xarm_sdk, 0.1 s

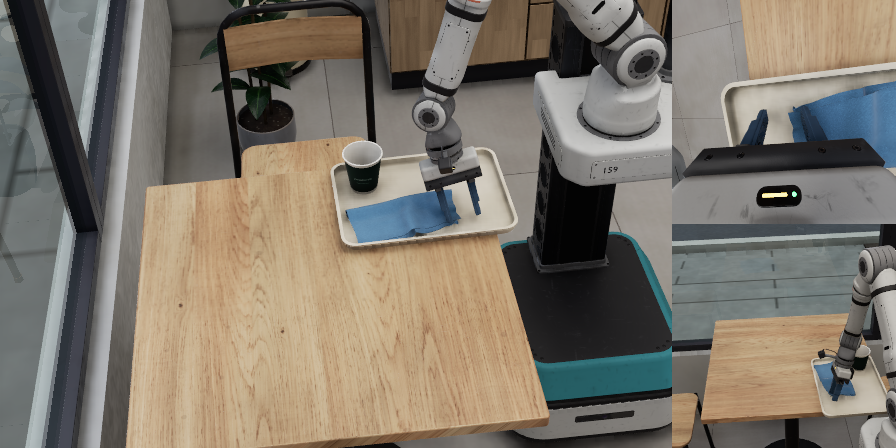R 207 -342 27, 27 22 -94, 2 -98 -22, 47. Camera 1753 -642 1421, -74 2 -67, 8 99 -6
arm.set_servo_cartesian([206.9, -341.8, 26.6, -166.7, -15.8, -2.7])
arm.set_gripper_position(362)

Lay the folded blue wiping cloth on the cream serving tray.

arm.set_servo_cartesian([204.9, -324.1, 21.4, -165.6, -15.6, -2.9])
